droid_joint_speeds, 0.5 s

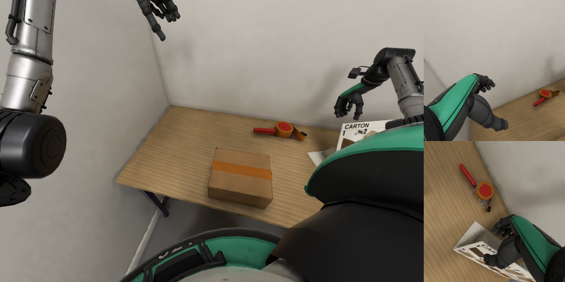R joints 30 69 6 46 48 -92 -30, 297 -745 1094, -51 2 -86, 82 -27 -50, 55, tips 15 11 124, 21 82 126, 4 82 125, -13 82 121, -27 84 109. L joints 81 -6 -23 56 57 -78 6, 588 -117 1392, -6 -50 -86, -75 60 -29, 85, tips 15 3 124, 21 -97 125, 4 -97 125, -12 -97 122, -27 -96 106. Torso joints 419. Base. Camera 75 -31 1476, 61 -26 -75, -39 -92 0

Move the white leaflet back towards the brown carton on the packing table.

[-0.43, -0.01, 0.27, 0.07, 0.10, 0.12, -0.01, 0.56, 0.001, 0.014, 0.000, 0.000, -0.015, -0.001, 0.000, -0.015, 0.000, 0.000, -0.014, 0.000, -0.001, -0.013, 0.001, 0.00, 0.00, 0.00, 0.00, 0.00, 0.00, 0.00, 0.12, 0.000, 0.000, 0.000, 0.000, 0.000, 0.000, 0.000, 0.000, 0.000, 0.000, 0.000, 0.000, 0.000, 0.000, 0.000, 0.000, 0.000, 0.000, 0.000]
